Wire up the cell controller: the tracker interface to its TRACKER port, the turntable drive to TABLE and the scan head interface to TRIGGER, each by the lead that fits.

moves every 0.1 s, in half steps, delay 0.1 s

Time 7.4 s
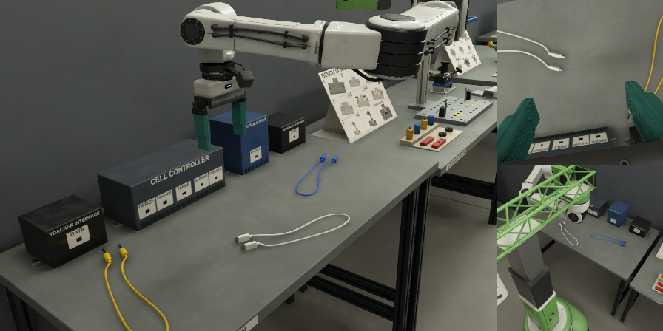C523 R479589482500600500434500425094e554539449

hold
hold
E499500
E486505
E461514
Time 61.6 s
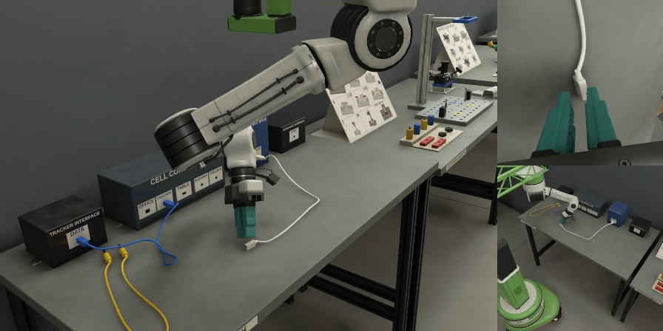C523 R489657497502586448564459435017e466578454

R500514500
R504510498
R507508493
R509508489
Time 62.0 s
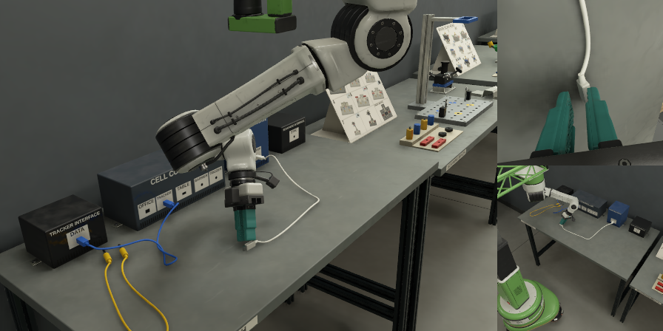C523 R489658497502585448564459435017e466578454

R512510489502500501497
R509514489
R507514493
R505508496
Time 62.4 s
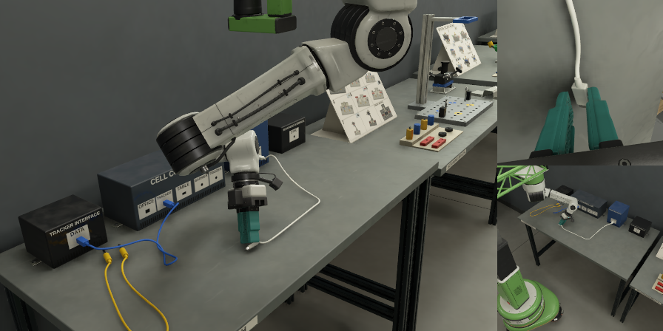C523 R491659495502585448564459435016e467579452

R504508498503500502497
R504508498512500510500
R506510499520500520500
R506512499524500525496e502494471
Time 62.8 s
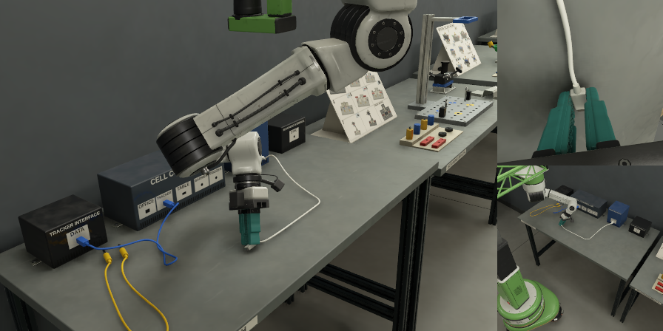C523 R491660495497589454566467433016e467579448

R504512500527500525508e502494471
R506512502527500525500
R505510503526500522500e517514463
R505508503517500514500e517514470
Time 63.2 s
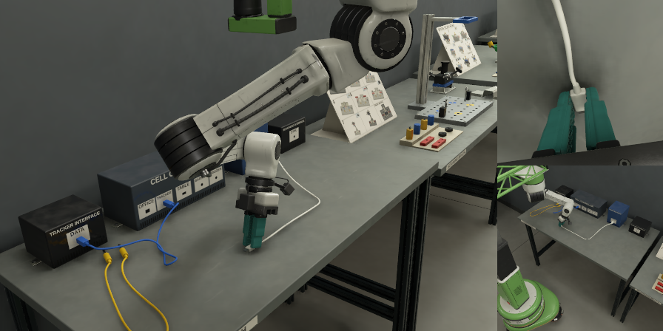C523 R492661495478593471570494429016e468578442

R505506503508500503490
hold
hold
hold
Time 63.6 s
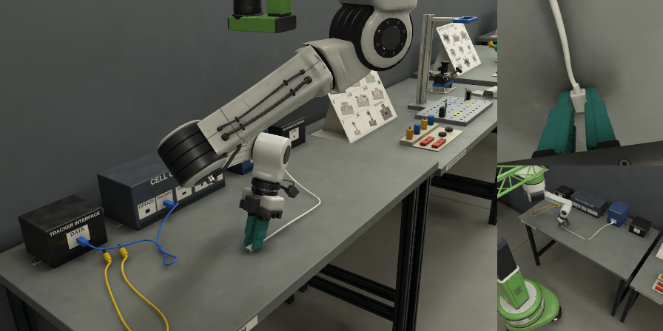C523 R492661495475594476570500429016e469579440

hold
hold
R501496503
R501486503
R500468500
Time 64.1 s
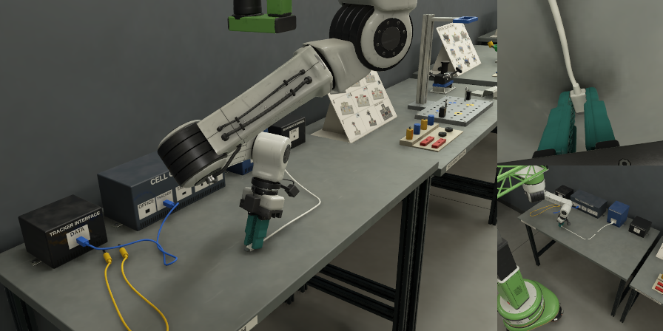C523 R492660495476594476570500429015e469579440

R500452504499504502500
R496448514499510502500
R490454527500520500500e478470526
R483466541500532500500e474464540
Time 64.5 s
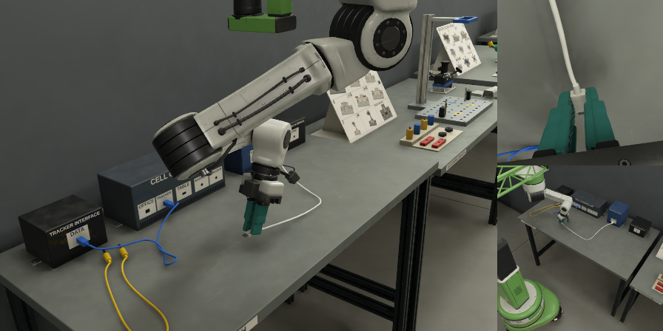C523 R491650498473594478564500423015e466574442

R479478555500542500500e476466549
R477486566500548500500e477464554
R473492571500552500500
R474494574500554500500
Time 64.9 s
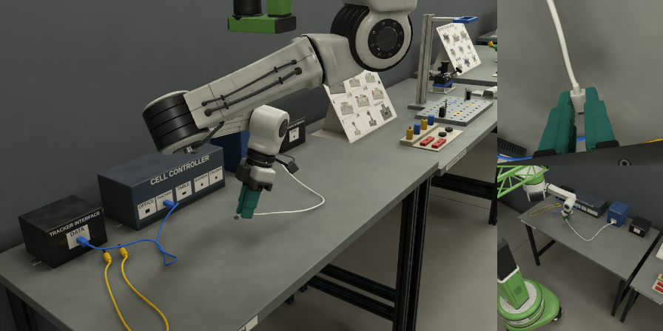C523 R486646512467594488534500406015e461566453

R474494574500554500500
R475494572500554500500e486462544
R475494572500554500500e488462540
R477494573503554499500e492464535
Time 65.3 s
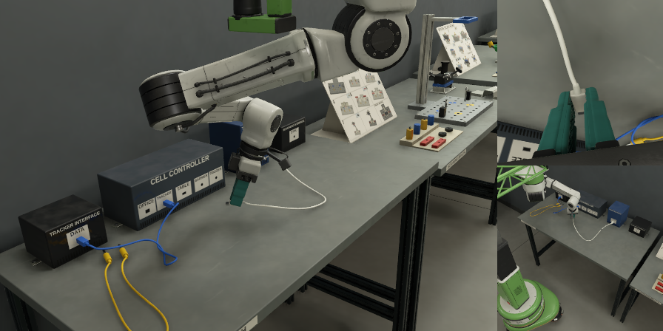C523 R481645528465594501494499400015e458558463

R477494573503554499500e494466532
R478494571500554500500e494466532
R478494571500554500500
R481494564500548500500
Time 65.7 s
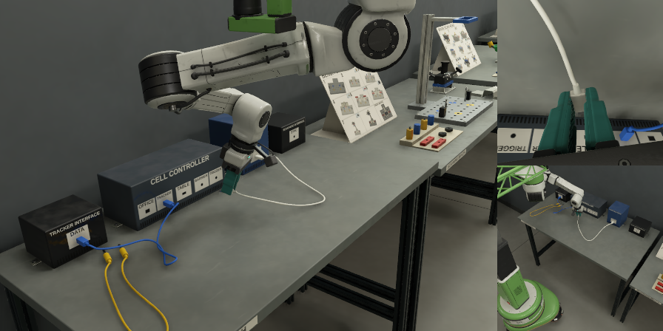C523 R476644544469594515455499411015e457551471

R483494553500540500500
R490496538500530500500
R492496523500520500500
R497498512
